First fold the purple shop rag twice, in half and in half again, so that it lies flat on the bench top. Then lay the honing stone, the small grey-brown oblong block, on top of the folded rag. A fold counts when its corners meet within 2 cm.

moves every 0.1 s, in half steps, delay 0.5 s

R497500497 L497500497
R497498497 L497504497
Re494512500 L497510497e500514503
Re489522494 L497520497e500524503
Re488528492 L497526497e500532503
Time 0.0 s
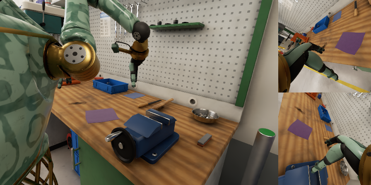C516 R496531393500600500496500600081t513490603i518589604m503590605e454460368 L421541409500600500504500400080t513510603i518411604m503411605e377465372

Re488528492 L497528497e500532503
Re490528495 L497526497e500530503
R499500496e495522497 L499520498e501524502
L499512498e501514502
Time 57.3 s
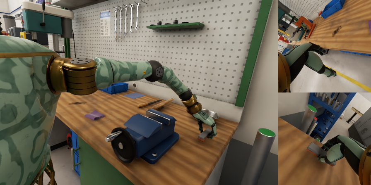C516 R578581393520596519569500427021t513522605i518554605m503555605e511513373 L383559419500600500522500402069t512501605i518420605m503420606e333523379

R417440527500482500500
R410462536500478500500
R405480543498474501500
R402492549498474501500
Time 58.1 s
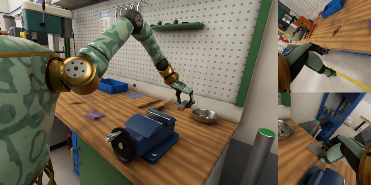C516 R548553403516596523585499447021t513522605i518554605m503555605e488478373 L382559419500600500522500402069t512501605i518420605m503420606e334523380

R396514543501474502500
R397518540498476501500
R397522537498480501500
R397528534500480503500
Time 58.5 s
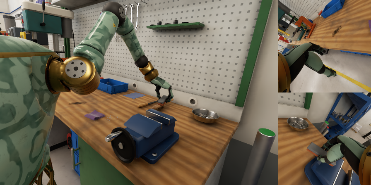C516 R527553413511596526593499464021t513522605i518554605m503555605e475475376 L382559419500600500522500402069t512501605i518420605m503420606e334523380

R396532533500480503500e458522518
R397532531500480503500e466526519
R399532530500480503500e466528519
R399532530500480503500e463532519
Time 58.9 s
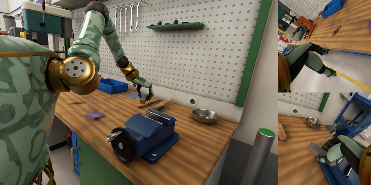C516 R505556422507596527598499480021t513522605i518554605m503555605e461476378 L382559419500600500522500402069t512501605i518420605m503420606e334523380

R399532530500482503500e463538519
R400534529500482503500e472540519
R400534529500480503500e487542525
R405532527500482503500e501546531
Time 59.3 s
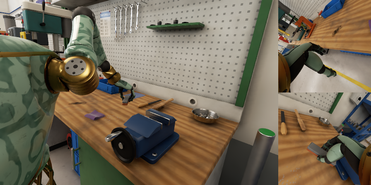C516 R483562430503596528600499494021t513522605i518554605m503555605e451480381 L382559419500600500522500402069t512501605i518420605m503420606e334523380

R412534527500484503500e502552533
R426536522500490503500e501560531
R444534515e498560525
R470520508e500542516
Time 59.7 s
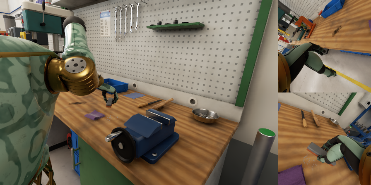C516 R461569436499596527600499508021t513522605i518554605m503555605e444488384 L382559419500600500522500402069t512501605i518420605m503420606e334523380

R492506499e502520509
hold
R503500495501498502500
hold
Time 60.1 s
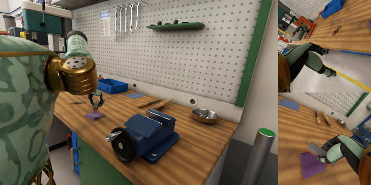C516 R444577442497596527599499515021t513522605i518554605m503555605e444499390 L382559419500600500522500402069t512501605i518420605m503420606e334523380

hold
hold
hold
R505498496
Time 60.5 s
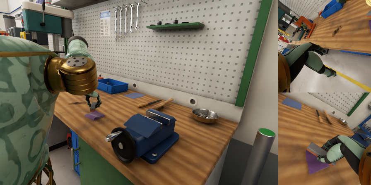C516 R442578442496596527599500516021t513522605i518554605m503555605e444500390 L382559419500600500522500402069t512501605i518420605m503420606e334523380

R506498495
hold
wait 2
R505520496
R506538495
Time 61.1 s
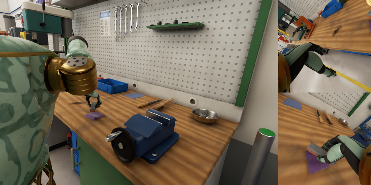C516 R442578442496596527599500516021t513522605i518554605m503555605e444500390 L382559419500600500522500402069t512501605i518420605m503420606e334523380

R506536495
R505526496
R505520496
R502516496t501510498i499494498m501497499e505526509
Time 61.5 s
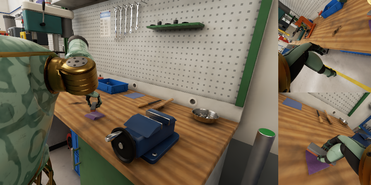C516 R443580442496596527599500516021t513522605i518554605m503555605e444501391 L382559419500600500522500402069t512501605i518420605m503420606e334523380

R502510496t500503499i500498499m500499499e509520508
Rt500499500i500501500m500501500
Rt500498500i500502500m500502500
Rt500497500i500503500m500503500
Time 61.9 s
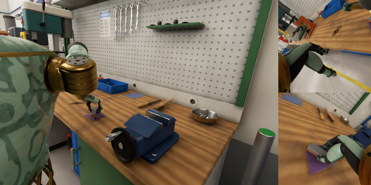C516 R443587442496596527599500516021t513522605i518554605m503555605e443506392 L382559419500600500522500402069t512501605i518420605m503420606e334523380

Rt500496500i500504500m500505500
Rt500491500i500511500m500511500
Rt500493500
Rm500506500
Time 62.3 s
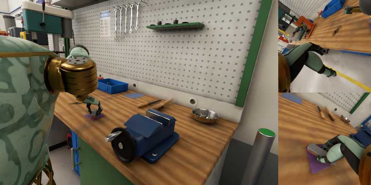C516 R443588442496596527599500516024t513520605i518556605m504556605e444508393 L382559419500600500522500402069t512501605i518420605m503420606e334523380

hold
hold
hold
hold
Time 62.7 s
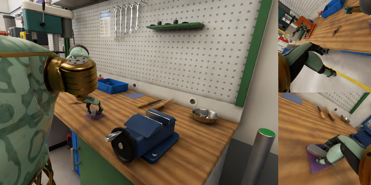C516 R443588442496596527599500516040t513513605i518565605m504566605e444508393 L382559419500600500522500402069t512501605i518420605m503420606e334523380

hold
R502480496
R502462496
R503456495
R505454490t500496500i500504500m500504500
R507444475t500495500i500505500m500505500
R508432461t500497500i500503500m500503500e516438478
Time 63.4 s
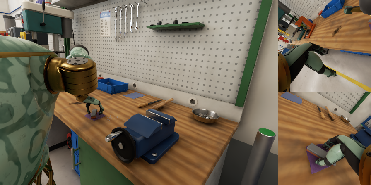C516 R443586442496596527599500516044t513511605i518568605m504567605e444506392 L382559419500600500522500402069t512501605i518420605m503420606e334523380

R510426451t500492500i500508500m500508500
R512430450
R509458465t500494500m500506500
R504486486
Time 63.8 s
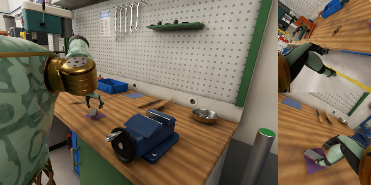C516 R444575440496596527599500516050t513508605i518570605m503570605e445496389 L382559419500600500522500402069t512501605i518420605m503420606e334523380

hold
hold
hold
hold
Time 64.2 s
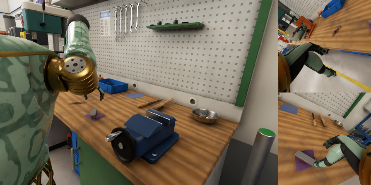C516 R445562431495596528599500516064t513501605i518578605m503578605e448482382 L382559419500600500522500402069t512501605i518420605m503420606e334523380

hold
hold
R503500497
hold
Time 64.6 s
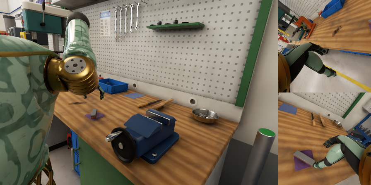C516 R445562431496596527599500516066t513500605i518578605m503578605e448482382 L382559420500600500522500402069t512501605i518420605m503420606e334523380

hold
hold
hold
hold
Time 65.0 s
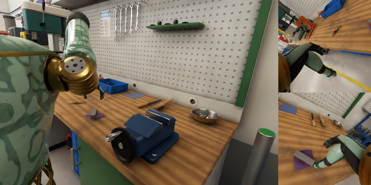C516 R445562431496596527599500516066t513500605i518578605m503578605e448482382 L382559419500600500522500402069t512501605i518420605m503420606e334523380

hold
hold
hold
hold
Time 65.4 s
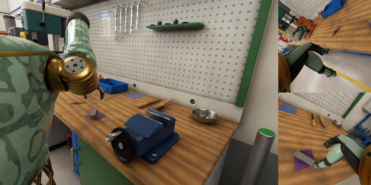C516 R446562431496596527599500516066t513500605i518578605m503578605e448482382 L382559419500600500522500402069t512501605i518420605m503420606e334523380

hold
hold
hold
hold
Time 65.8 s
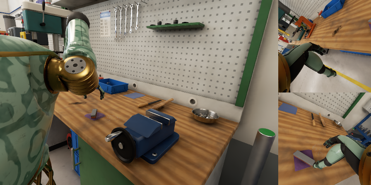C516 R446562431496596527599500516066t513500605i518578605m503578605e448482382 L382559419500600500522500402069t512501605i518420605m503420606e334523380

done
